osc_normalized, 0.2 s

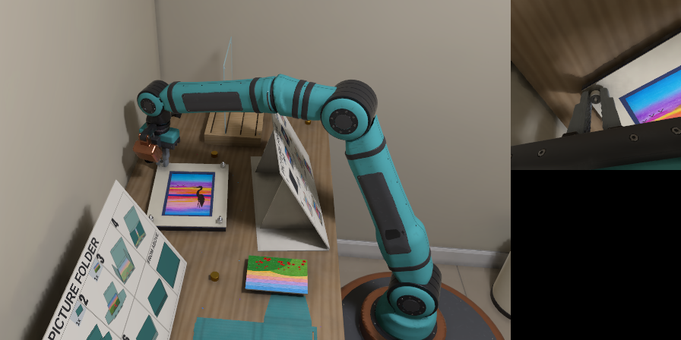R 783 385 40, 1 -1 -100, -85 -52 0, 15. Base. Camera -342 1015 1001, 59 -53 -61, -65 -76 4

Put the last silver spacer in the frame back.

[-0.004, -0.002, -0.010, 0.000, 0.000, 0.000, 1.00, 0.000, 0.000, 0.000]
